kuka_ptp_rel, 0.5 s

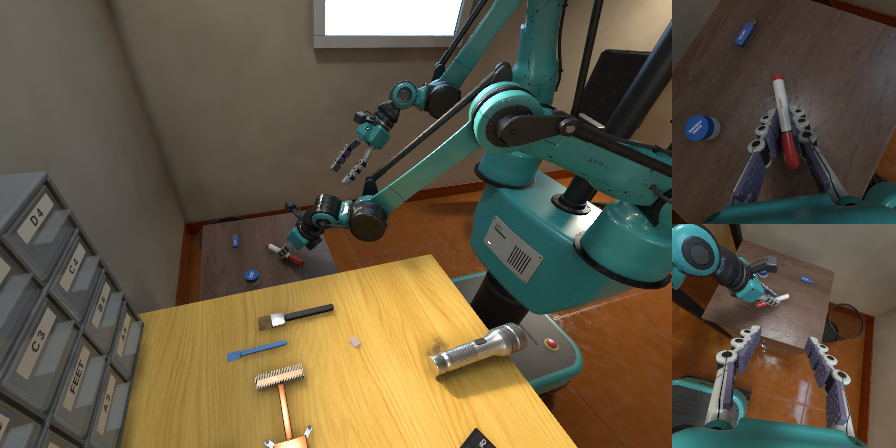R joints 22 17 156 21 56 145, 509 -290 792, 63 7 -77, 11 -99 0, 68. L joints -27 73 141 15 58 153, 697 -226 585, 36 -43 -83, -76 -65 0, 16. Torso joints 5. Camera 768 431 1228, -25 -73 -64, -96 29 4

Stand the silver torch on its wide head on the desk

L: PTP_REL {A1 0.02, A2 -0.17, A3 0.05, A4 -0.03, A5 -0.06, A6 -0.03}
L: GRIP(51.7)
